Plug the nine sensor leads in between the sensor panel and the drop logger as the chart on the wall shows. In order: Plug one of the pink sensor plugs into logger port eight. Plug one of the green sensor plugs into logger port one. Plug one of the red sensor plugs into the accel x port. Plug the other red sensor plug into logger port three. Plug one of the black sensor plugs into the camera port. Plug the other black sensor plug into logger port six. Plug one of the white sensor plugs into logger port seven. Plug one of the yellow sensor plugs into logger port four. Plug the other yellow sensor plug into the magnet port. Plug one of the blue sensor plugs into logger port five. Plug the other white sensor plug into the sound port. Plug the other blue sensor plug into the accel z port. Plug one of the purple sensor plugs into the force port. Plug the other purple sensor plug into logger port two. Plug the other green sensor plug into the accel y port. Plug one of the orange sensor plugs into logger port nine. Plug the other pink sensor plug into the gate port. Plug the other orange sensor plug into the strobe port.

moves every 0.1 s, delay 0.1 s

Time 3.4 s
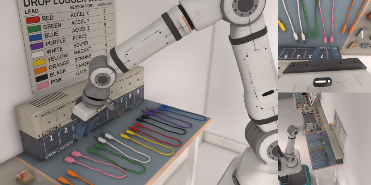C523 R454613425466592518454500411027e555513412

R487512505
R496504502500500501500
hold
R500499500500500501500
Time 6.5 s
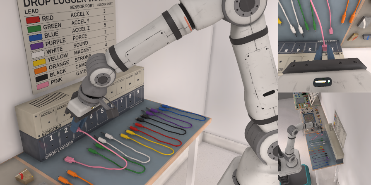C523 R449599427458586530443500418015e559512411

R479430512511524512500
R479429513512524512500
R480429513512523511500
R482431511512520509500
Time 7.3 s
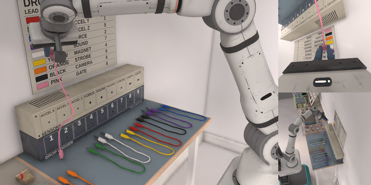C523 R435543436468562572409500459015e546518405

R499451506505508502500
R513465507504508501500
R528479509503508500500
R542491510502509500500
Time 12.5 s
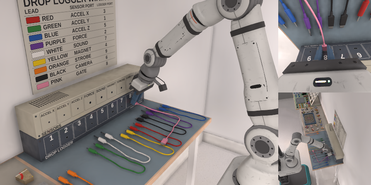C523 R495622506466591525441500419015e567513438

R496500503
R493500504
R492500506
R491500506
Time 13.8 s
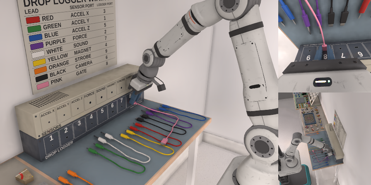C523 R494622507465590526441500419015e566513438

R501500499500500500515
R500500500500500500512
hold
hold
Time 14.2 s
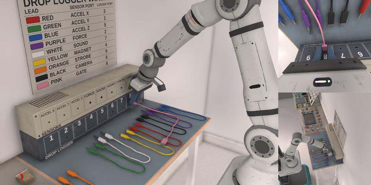C523 R494622507465590526441500419027e566513438

hold
hold
hold
hold
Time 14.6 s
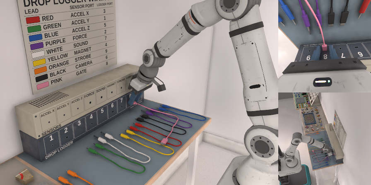C523 R494622507465590526441500419027e566513438

hold
hold
R504488497500500500496
R508476493
R511465485
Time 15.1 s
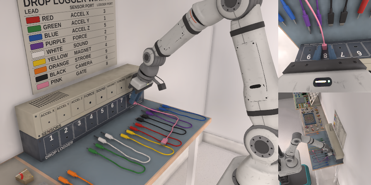C523 R495617506465590526441500419023e569512436

R509465478
R499473468
R489485459
R477499449
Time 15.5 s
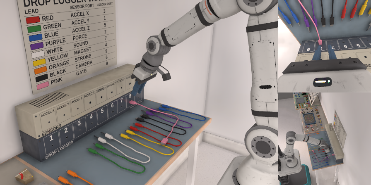C523 R496606496465590526441500419023e576508427

R471506442
R468509438
R468510436499500499500
R467510436
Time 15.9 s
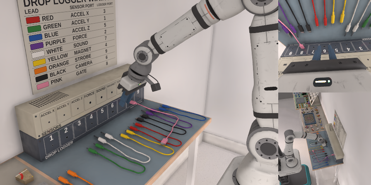C523 R482609469466590526441501420023e574508420

R467511438
R468514440
R471518444
R478520458
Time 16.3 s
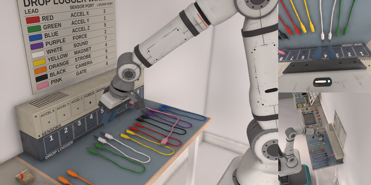C523 R471614447466590526440501420023e568509417

R486518474
R494511488
hold
hold
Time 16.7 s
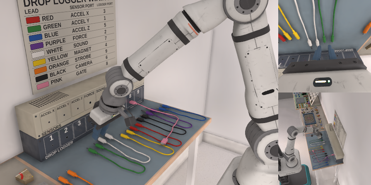C523 R465620437466591526441501420023e560511415

R500500500
R500502500
R501508500
R501515500500501500500
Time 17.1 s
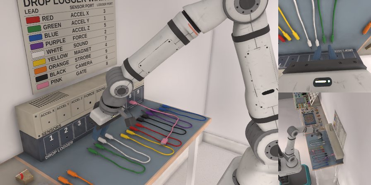C523 R466620437466591526441500420023e560511415

R501519500
R500519500
R501517500
R500514500
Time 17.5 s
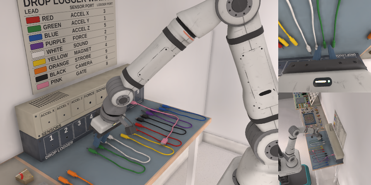C523 R466628437466591526440501420023e555513415

R500508500
hold
hold
R500502500500500500477
hold
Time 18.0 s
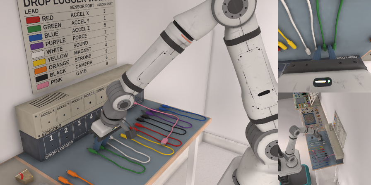C523 R466630437466590526440500420023e554514415

hold
hold
hold
hold
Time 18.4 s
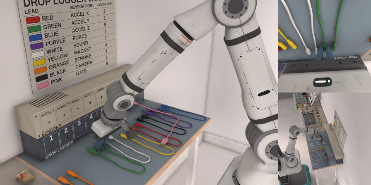C523 R466630437466590526440500420010e554514415

R502489498
R505474496
R506453495501501501500
R504440496502502503500
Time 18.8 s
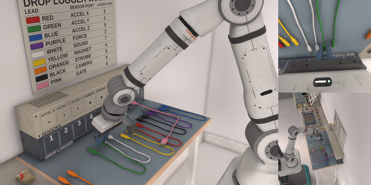C523 R467623436466590526440500420010e557512415

R494432502505504506500
R485430509507507509500
R476431513509509511500
R473431515511509512500
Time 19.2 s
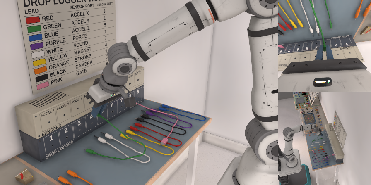C523 R464596438460585535434500425010e571508412

R473432516512509512500
R474433516511509511500
R476434515510508509500
R478435514509507508500
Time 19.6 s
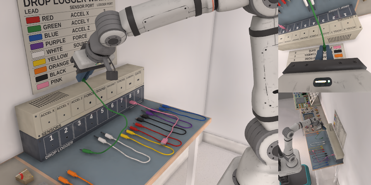C523 R452565445453570554424500435010e571508411

R480435512508505507500
R481437510507504505500
R482440508505504504500
R483445504504504504500
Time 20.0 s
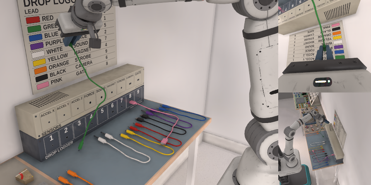C523 R444539449453561564420500440010e565510411

R484458495504504503500
R486472485503504501500
R488487479502504501500
R491495477501504501500
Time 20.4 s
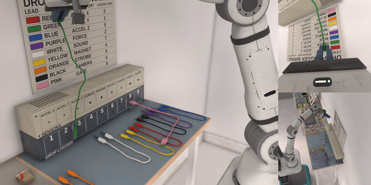C523 R439526446455557568417500444010e558512410

R494500478500504500500
R494502478500504500500
R494502479500504500500
R494501479500504500500
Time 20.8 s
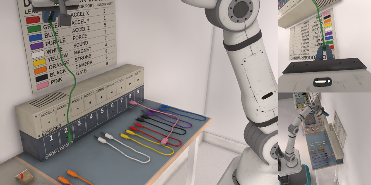C523 R436526436459557571413500450010e550516405

R494501479500503500500
R494502479500503500500
R494503478500504500500
R494505477500504500500
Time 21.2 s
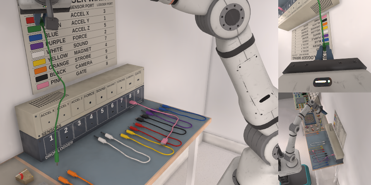C523 R434526428462557573411500454010e545518402

R494511476500504500500
R496517478500504500500
R499519485
R502519492
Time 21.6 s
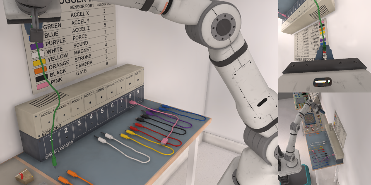C523 R431532419466557575409500459010e539523398

R508523495498499499500
R513531493497497498500
R524541485493494496500
R537545478489491494500
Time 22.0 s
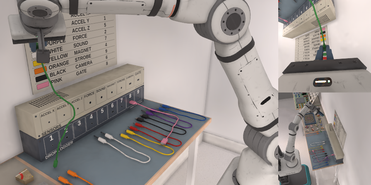C523 R435543416465559573410501456010e543520398

R545547473487489493500
R547548472487489492500
R542550476487489491500
R534551481488489490500
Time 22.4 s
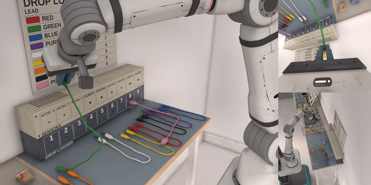C523 R455565404462575553419500441010e565510402

R518552493490489491500
R502554504492489493500
R486556516493490494500
R476557523494490494500
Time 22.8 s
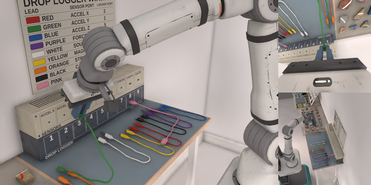C523 R457587404463585538429501430010e565510404

R470557527495491495500
R469556528496491496500
R471552527497492497500
R473547524498493497500
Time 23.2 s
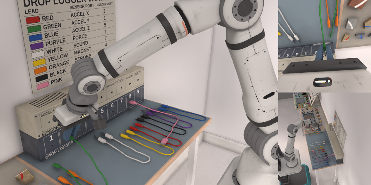C523 R446610416465589528438500421010e549516407

R478536518
R484526513
R491513506
hold
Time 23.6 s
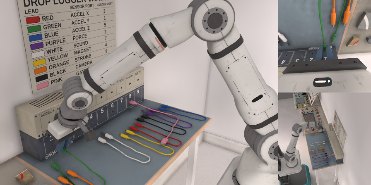C523 R439622422466590526441501419010e539522409

hold
hold
hold
R497499502
R494498504
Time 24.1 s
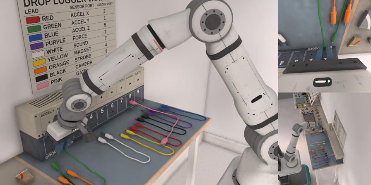C523 R438622421465590526441501419010e539522409

R494499505
R495500504
R497500502
R497499501
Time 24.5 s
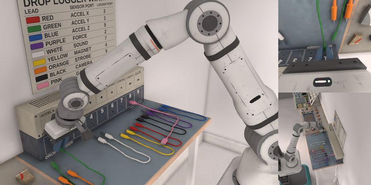C523 R436622423465590526441501419010e537523410

R498499501
R497499502
hold
hold
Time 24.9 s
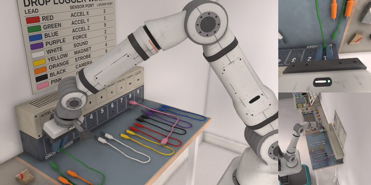C523 R435622424466590526441501419010e536523410

hold
hold
R496499503
R493499505
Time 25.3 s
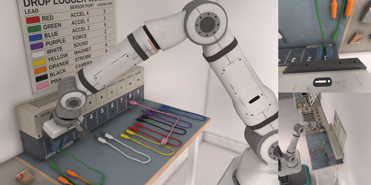C523 R435622424466590526441501419010e536524410

R491500507
R490500507
R491500507
R494500504
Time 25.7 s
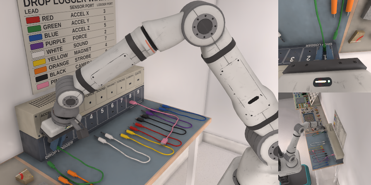C523 R433622425467591526441501419010e534525411

R498499502
R501500499
R502499499
hold
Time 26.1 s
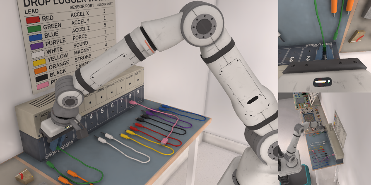C523 R433622425465590526441501419010e535524411

R502499499
hold
R502499499499500500514
R501499500499500500513
R500499500
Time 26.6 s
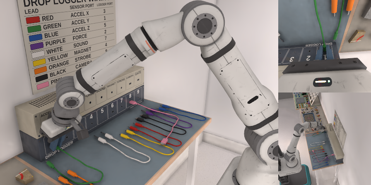C523 R433622425465590526441500419012e535524411

hold
hold
hold
hold
hold
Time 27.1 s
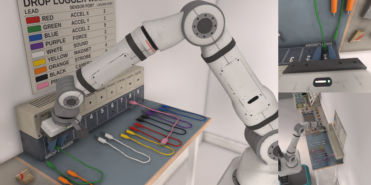C523 R433622425465590525441500419023e535524411

R505489497
R510477494
R518466494
R524464498
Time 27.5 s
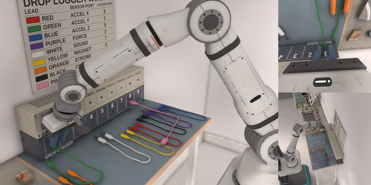C523 R436616424465590525441500419023e538522410

R531473508
R537485520500501499500
R544498533
R549505541
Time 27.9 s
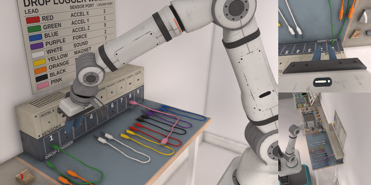C523 R449607428466590526440500420023e552515411

R552508544500502500500
R552509544
R552510544500502499500
R552510545
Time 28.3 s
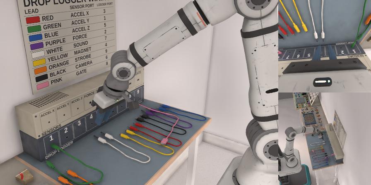C523 R473611448466590526439500421023e570508416

R550513543
R545517539501502500500
R534518529
R521516519
